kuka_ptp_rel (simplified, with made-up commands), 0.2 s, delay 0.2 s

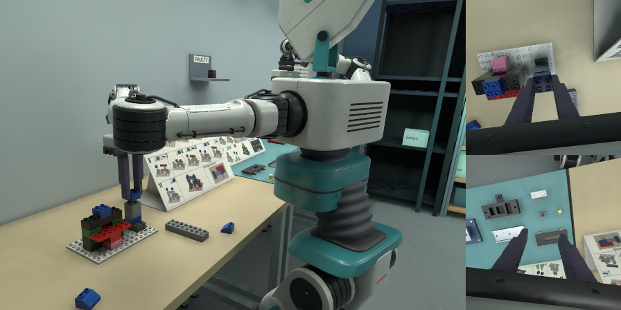R joints 125 50 -98 98 -65 105 -131, 430 -260 293, 0 0 -100, 0 100 0, 57. L joints 89 94 -84 116 92 -94 -140, 331 457 113, 0 0 -100, 31 -95 0, 30. Torso joints 302. Base. Camera -449 770 438, 73 -63 -25, -64 -76 4

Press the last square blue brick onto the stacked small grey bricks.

L: PTP_REL {A1 -0.52, A2 0.35, A3 -0.39, A4 0.22, A5 -0.38, A6 0.87, A7 0.30}
L: GRIP(0.1)
